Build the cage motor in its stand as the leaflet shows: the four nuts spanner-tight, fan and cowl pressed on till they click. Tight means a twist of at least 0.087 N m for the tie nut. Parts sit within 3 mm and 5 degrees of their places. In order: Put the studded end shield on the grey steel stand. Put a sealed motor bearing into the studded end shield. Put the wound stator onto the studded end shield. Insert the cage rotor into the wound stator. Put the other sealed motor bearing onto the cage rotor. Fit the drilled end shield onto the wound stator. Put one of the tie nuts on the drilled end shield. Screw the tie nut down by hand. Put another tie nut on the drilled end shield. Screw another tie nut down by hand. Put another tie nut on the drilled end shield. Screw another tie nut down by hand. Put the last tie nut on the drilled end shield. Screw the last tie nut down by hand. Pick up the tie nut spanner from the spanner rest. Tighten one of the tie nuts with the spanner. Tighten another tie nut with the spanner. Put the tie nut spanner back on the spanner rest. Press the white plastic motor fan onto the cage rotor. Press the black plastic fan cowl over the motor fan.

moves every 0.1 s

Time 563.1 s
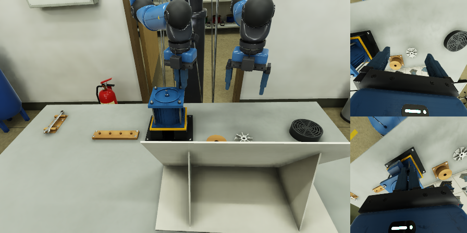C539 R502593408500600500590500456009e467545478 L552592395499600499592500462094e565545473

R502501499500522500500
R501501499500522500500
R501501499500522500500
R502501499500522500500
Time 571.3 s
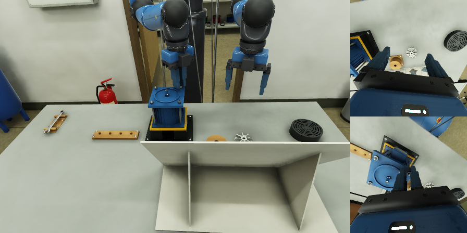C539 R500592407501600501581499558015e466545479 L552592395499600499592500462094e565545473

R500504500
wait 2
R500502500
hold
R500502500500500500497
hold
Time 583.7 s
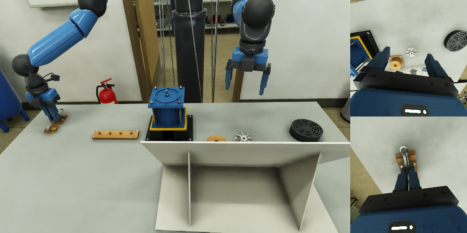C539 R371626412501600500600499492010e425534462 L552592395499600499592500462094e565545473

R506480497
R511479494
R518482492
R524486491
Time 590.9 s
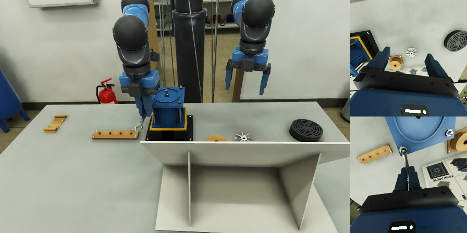C539 R475594372501600500598499478010e465536451 L552592395499600499592500462094e565545473

R499500500
R500499500500501500500
hold
R500500500
hold
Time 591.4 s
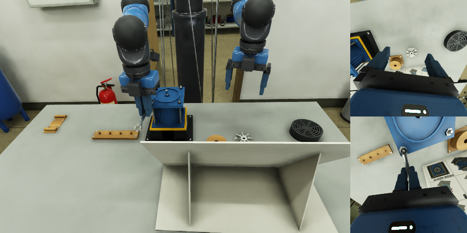C539 R474594372501600500597499477010e465536451 L552592395499600499592500462094e565545473

hold
R500500500
R500501500
hold
R500501500
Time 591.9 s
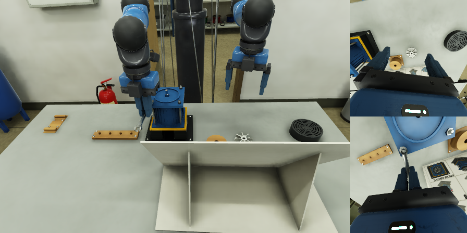C539 R474594372501600500597499477010e465536451 L552592395499600499592500462094e565545473

hold
hold
hold
R499500500500502500500
R498500501500504500500
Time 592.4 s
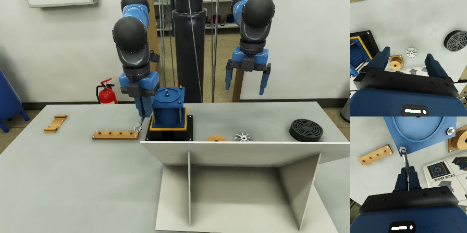C539 R474594372501600500597499475010e464536451 L552592395499600499592500462094e565545473

R498500500500504500500
R498500500500504500500
hold
hold
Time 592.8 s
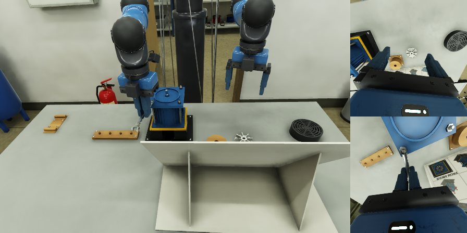C539 R474594372501600500595499470010e464536451 L552592395499600499592500462094e565545473

hold
R499499500499501501500
R499499500499502501500
R499500500500502500500
R500500500500502500500
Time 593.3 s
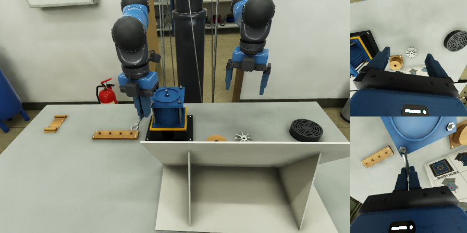C539 R473594372500600500595500468010e464536452 L552592395499600499592500462094e565545473

R500500500500502500500
hold
hold
R500500500500501500500
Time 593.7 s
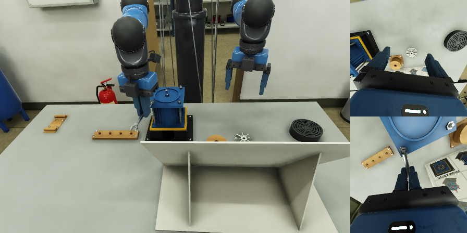C539 R473594372500600500594500467010e464536452 L552592395499600499592500462094e565545473

R500500500500502500500
R499500500500503500500
hold
hold
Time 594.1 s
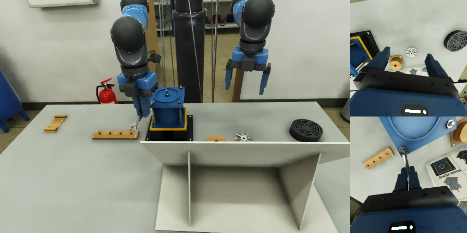C539 R473594373500600500593500464010e464536452 L552592395499600499592500462094e565545473

R499499500499502500500
hold
R499500500500502500500
R499500500
R499500500500502500500
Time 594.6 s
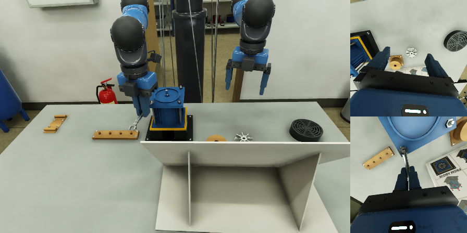C539 R473594373500600499593499463010e464537452 L552592395499600499592500462094e565545473

hold
hold
R500500499501500500500 L500501499500501500500
R501500499501499500500 L500503497
R501500499500498499500 L500505493
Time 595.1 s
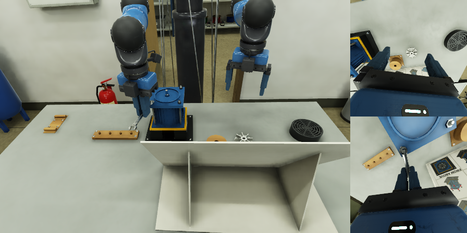C539 R473594373500600500593500463010e464536452 L552593394499600499592500461094e565545472

R502499499500497499500 L500507490500501500494
R501498499 L500510487
R501496500 L500512485500502500493
R500495500 L501513482
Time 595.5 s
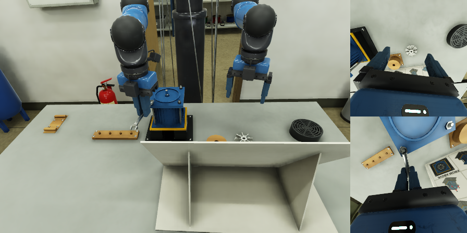C539 R473594372501600500594499466010e464536452 L552597390499600500592500460094e564544467

R500494499 L501514481499502500493
R500492499 L501514481499502500495
R500491500 L501515482500502500495
R501492501500499500500 L500517485
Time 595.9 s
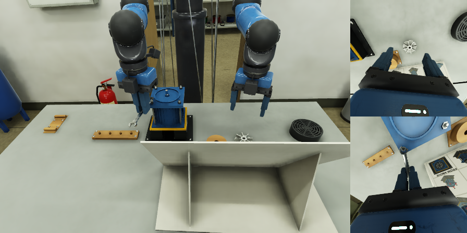C539 R473590372501600500594499466010e464536451 L553604380499600500590500456079e563542459

R502494501500497500500 L499519489
R505493502500494500500 L499520493
R507491503500491500500 L499521496
R510493504500488500500 L499522498
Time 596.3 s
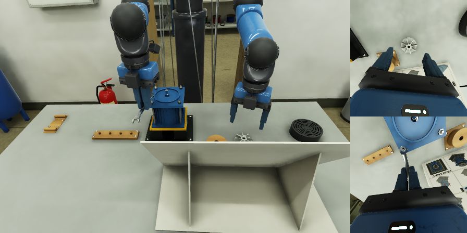C539 R475587373501600500597499474010e465536452 L552613377499600500590501456079e563540454

R512498505500486500500 L499521498499501500497
R513500505500485500500 L500517498
R515500505500484500500 L500513499
R515499506500483500500 L500509500
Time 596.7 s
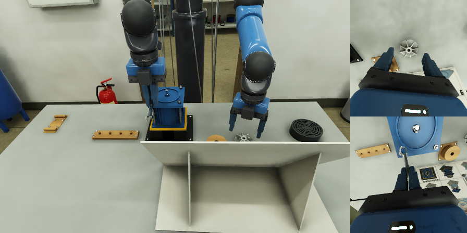C539 R481587375501600500600499497010e467537453 L552622376499600499590500455076e562538451

R515498507500484500500 L499505500
R515498508500484500500 L499502500
R515499508500484500500
R514500508500484500500
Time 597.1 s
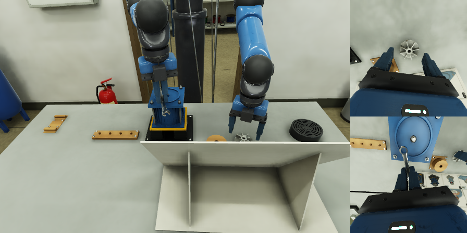C539 R488586378501600500597499522010e469538455 L552623376499600499590500455076e562538451

R514501509500484500500
R514500509500484500500 L501500500
R514499509500483500500
R513499510500483500500
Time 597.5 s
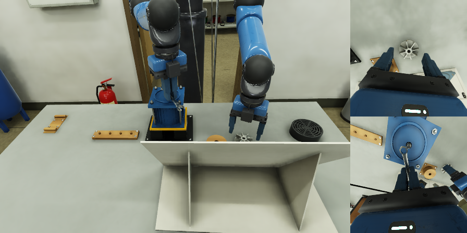C539 R494586382500600500589500547010e470539458 L552623376499600499590500455076e562538451

R513500510500484500500
R513500510500484499500
R513500511501484499500
R513500511500484500500
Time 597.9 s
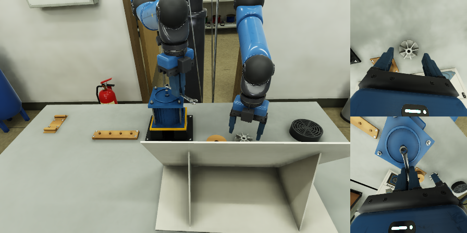C539 R499587387501600501574499567010e472540461 L552623376499600499590500455076e562538451

R513501510500484500500
R513501511500484500500
R512500512500484500500
R512501513500483500500
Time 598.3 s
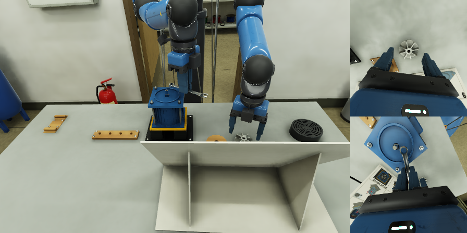C539 R505587392500600500555499583010e473541464 L552623376499600499590500455076e562538451

R511502514500483500500
R509503513500484500500
R507504512500486500500
R507503510500488500500
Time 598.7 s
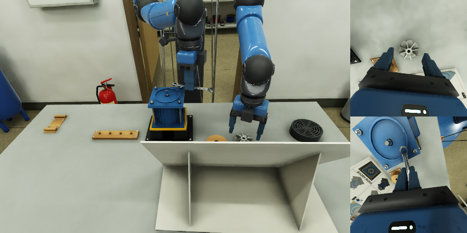C539 R509588397500600500533500594010e473542468 L552623376499600499590500455076e562538451

R505502507500490500500
R504501505500493500500
R502501503500496500500
R501500501
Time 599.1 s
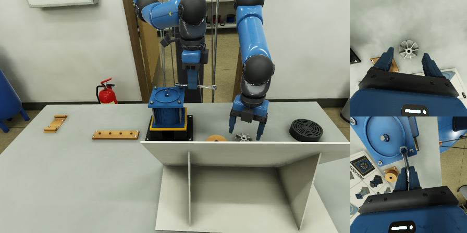C539 R511589400500600500523500597010e473542469 L552623376499600499590500455076e562538451

hold
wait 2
R500500501
R500500501500499500500
R501500502
